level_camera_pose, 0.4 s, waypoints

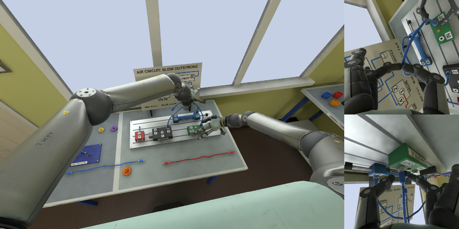R 197 765 515, -66 67 34, -49 -4 -87, 28, tips 0 -24 145, 23 102 129, 0 22 146, -23 97 134. L 107 585 562, 28 79 55, -37 62 -70, 0, tips 0 11 129, 23 -82 143, 0 -7 131, -23 -82 143. Base. Camera 847, 0 79 62, 100 0 0
R549691379434567534451496413028t500500500i500500500m500500500r500500500 L527646391528579555463562430000t500500500i500500500m500500500r500500500 B500500500

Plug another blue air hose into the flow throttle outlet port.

R550691379434567534451496413028t500499500r500505496 Lt500497498m500506496
